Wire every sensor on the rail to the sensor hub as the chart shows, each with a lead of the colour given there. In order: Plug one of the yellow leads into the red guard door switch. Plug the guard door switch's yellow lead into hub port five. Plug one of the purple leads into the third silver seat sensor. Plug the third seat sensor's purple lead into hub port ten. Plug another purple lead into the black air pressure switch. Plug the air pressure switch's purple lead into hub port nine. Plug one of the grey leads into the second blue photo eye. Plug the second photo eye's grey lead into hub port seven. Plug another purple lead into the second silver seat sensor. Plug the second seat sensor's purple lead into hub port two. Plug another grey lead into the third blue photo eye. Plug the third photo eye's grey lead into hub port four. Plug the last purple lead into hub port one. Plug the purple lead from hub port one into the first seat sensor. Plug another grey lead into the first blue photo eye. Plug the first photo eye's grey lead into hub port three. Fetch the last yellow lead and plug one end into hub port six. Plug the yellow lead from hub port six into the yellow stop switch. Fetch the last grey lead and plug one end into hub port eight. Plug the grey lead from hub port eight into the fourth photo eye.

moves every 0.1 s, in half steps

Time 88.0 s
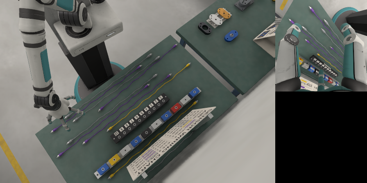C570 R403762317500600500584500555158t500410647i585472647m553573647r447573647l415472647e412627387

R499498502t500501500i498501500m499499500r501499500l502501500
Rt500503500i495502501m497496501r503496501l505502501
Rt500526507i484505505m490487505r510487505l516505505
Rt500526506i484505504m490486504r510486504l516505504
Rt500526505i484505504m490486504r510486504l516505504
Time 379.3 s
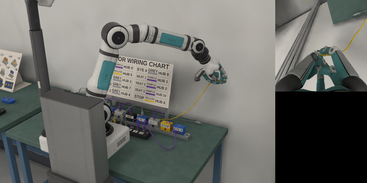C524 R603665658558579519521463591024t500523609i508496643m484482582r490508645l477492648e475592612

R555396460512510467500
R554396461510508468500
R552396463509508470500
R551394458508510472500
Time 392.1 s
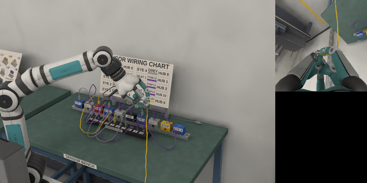C524 R504650561559581500552463577024t500523609i508496643m484482582r490508645l477492648e372635557

hold
hold
hold
hold
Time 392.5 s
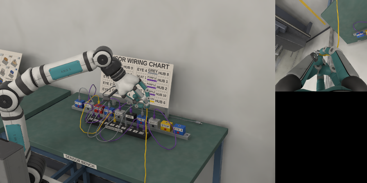C524 R504650561559581500552463577024t500523610i508496643m484482582r490508645l477492648e372635557

hold
hold
hold
hold
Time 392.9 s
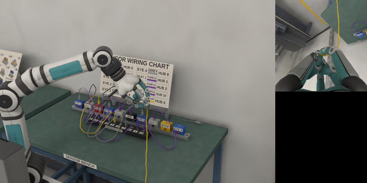C524 R504650561559581500552463577024t500523609i508496643m484482582r490508645l477492648e372635557

hold
hold
hold
hold
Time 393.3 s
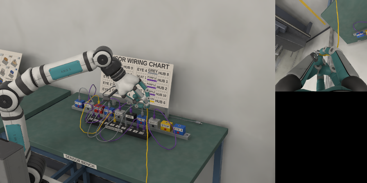C524 R504650561559581500552463577024t500523610i508496643m484482582r490508645l477492648e372635557

hold
hold
hold
hold
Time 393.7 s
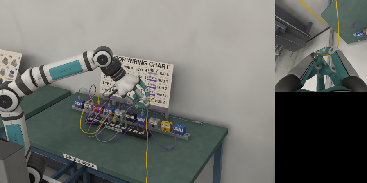C524 R504650561559581500552463577024t500523609i508496643m484482582r490508645l477492648e372635557

hold
hold
hold
hold
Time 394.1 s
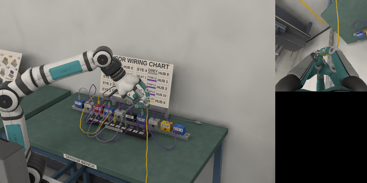C524 R504650561559581500552463577024t500523610i508496643m484482582r490508645l477492648e372635557

hold
hold
hold
hold
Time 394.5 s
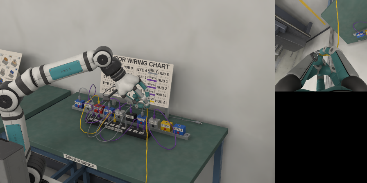C524 R504650561559581500552463577024t500523610i508496643m484482581r490508645l477492648e372635557

hold
hold
hold
hold
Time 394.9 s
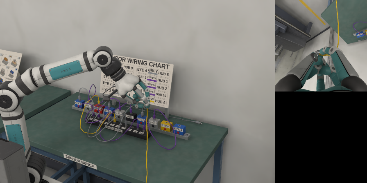C524 R504650561559581500552463577024t500523609i508496643m484482582r490508645l477492648e372635557

hold
hold
hold
hold
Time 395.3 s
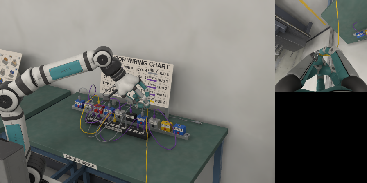C524 R504650561559581500552463577024t500523610i508496643m484482581r490508645l477492648e372635557

hold
R498474491501502489500
R497444484501504479500
R494416477502504470500
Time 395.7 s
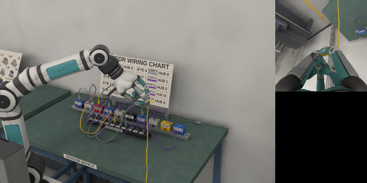C524 R504644559565576499550459576024t500523609i508496643m484482582r490508645l477492648e369636557

R494400474502506465500
R494394474502506462500
R498392476501506460500
R500390482500504462500
